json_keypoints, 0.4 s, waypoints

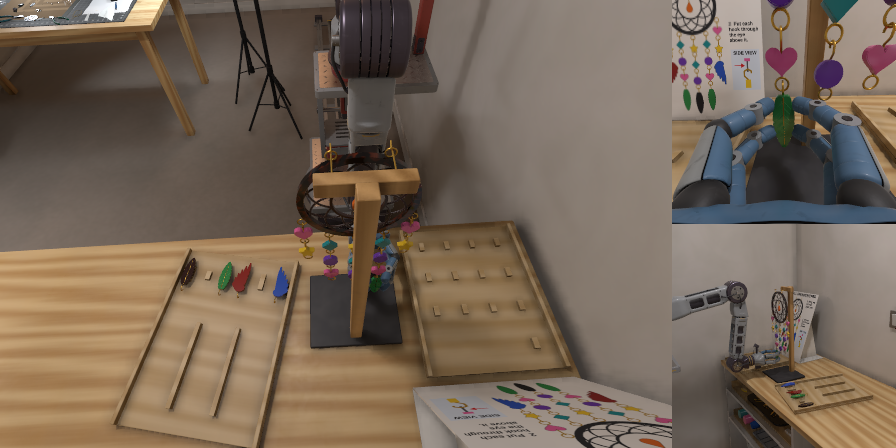R 865 -23 910, 100 1 0, 1 -100 0, 18, tips 18 -17 146, 18 17 146, -18 16 146, -18 -17 146. Base. Camera 1146 -105 1551, -56 1 -83, 6 100 -2
{"arm": {"points": [744.9, -23.4, 910.1, 864.8, -3.8, 910.3, 865.0, -41.5, 910.4], "thumb": [18.4, -17.2, 145.8], "index": [18.4, 16.6, 146.2], "middle": [-18.4, 16.3, 146.1], "ring": [-18.4, -17.0, 145.9]}, "base": [0.0, 0.0, 0.000]}

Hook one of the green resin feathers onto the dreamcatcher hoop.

{"arm": {"points": [744.9, -23.0, 907.4, 864.8, -10.7, 907.7, 864.9, -33.7, 907.7], "thumb": [18.4, -12.4, 144.2], "index": [18.4, 10.0, 143.3], "middle": [-18.4, 9.0, 143.5], "ring": [-18.4, -9.6, 143.3]}, "base": [-0.1, 0.0, 0.000]}
